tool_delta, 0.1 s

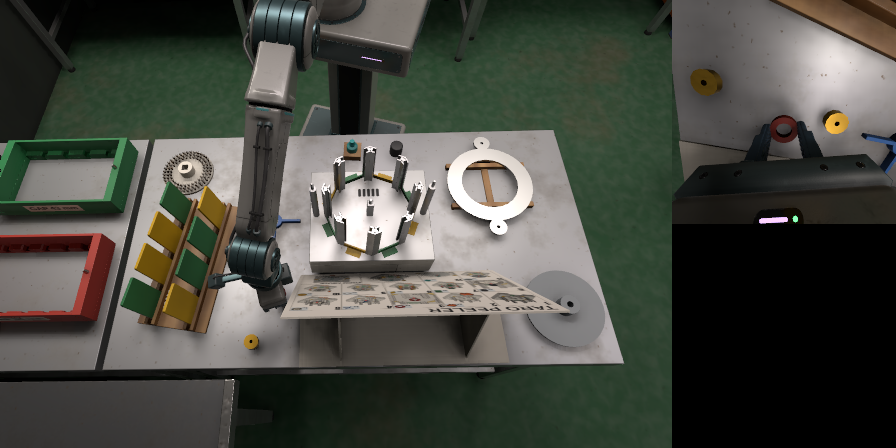R -151 835 235, 0 100 0, -30 0 95, 36. Base. Camera 848, -2 90 43, 100 3 0

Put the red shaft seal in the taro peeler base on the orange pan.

R500500491500500500490 B500500500
